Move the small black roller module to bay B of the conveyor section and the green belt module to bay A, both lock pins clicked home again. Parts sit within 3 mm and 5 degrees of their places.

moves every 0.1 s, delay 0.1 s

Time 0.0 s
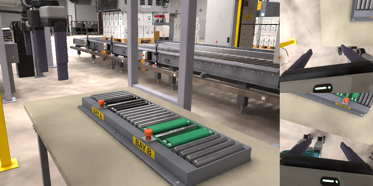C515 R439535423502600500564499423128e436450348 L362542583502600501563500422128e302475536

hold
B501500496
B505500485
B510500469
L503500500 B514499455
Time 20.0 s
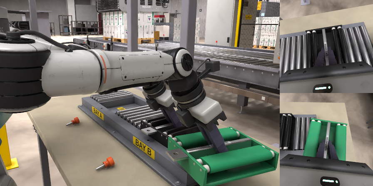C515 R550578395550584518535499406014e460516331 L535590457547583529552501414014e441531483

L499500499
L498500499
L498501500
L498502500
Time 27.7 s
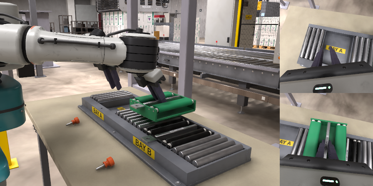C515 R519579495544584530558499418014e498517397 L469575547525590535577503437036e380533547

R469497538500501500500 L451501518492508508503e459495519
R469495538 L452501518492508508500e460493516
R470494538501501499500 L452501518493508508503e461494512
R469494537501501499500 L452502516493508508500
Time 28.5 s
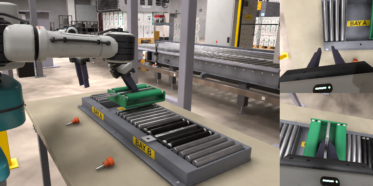C515 R494579527546585528554499416014e485517431 L429577562510599510559502420045e350529557

R472498535501501500500 L462499513494507506503
R479505526 L472499509496504505500
R486512516 L484499505498502503500
R493514505 L493499502
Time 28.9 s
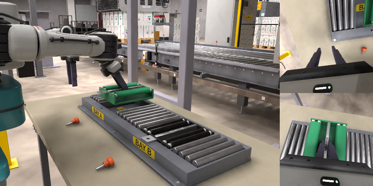C515 R483581540546585527553499415014e472518445 L415577567503600502552500415048e339527557

R497511499
R499505498 L499500500500500500500
R500499499
hold
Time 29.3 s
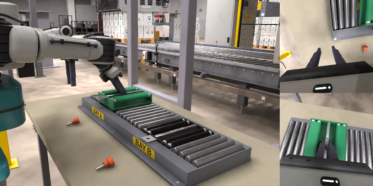C515 R482586541546584528553499415014e469521447 L414577567503600501551500414048e338527557

L500499499
R499497499
R500498499500501499500
R500499500
R500500501500500499500
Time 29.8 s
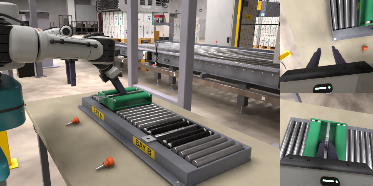C515 R482587541546584527552499415014e469521447 L414577567502600501551500414048e338527557

R499502500
R499502499
R499502499
R499502500
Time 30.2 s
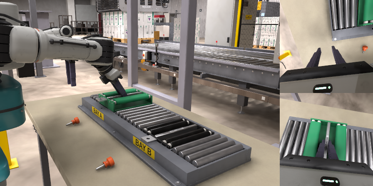C515 R482589541547584527552499415014e468523447 L414577567502600501551500414048e338527557

R499503500
R499502500
R499502499
R498502499
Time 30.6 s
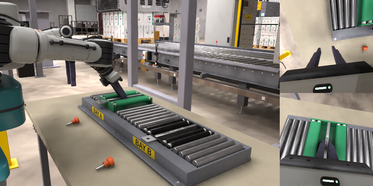C515 R482592541547584527552498415014e468524448 L414577567502600501551500414048e338527557

R499502500
R499502500
R498502499
R498502499
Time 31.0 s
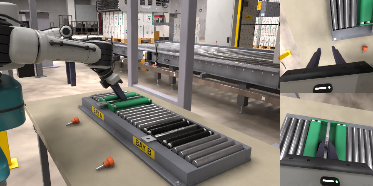C515 R482594541547584527553499415014e467525448 L414577567502600501551500414048e338527557

R499502500
R499502500
R499501500
R499501500
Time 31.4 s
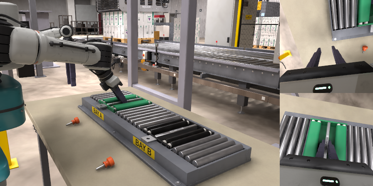C515 R482597541547584527552498415014e467526448 L414577567502600501551500414048e338527557

R499502500
R500502500
hold
hold
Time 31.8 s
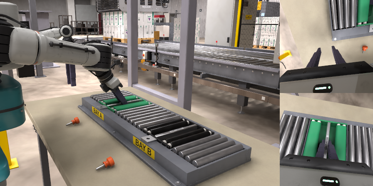C515 R482598541547584528553499415014e466527448 L414577567503600501551500414048e338527557

R499497500
hold
hold
hold
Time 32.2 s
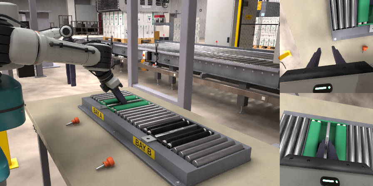C515 R482598541546584528553499415014e466527448 L414577567502600501551500414048e338527557

hold
hold
R500500500500500500515
R499500500500500500513
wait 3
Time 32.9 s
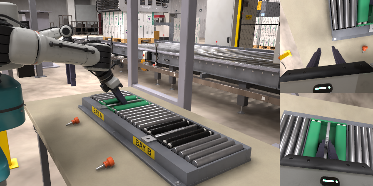C515 R482598542546584528553499415020e466527448 L414577567503600501551500414048e338527557

hold
hold
R500497499 L501500498
R498490498 L502500496499500501500
R496478496 L503501492499500502500
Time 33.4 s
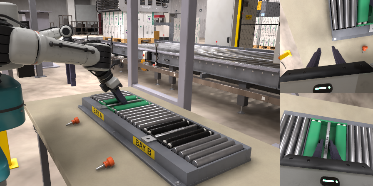C515 R482597541547584528553499415027e467526448 L414577567502600501551500414048e339527557

R495466493500500500503 L504502488498500503500
R494468480497501504500 L506503483497500504500
R493479465494501510507 L508503479497500505500e518500501
R494489454492500513500 L510504474496500507500e521496501
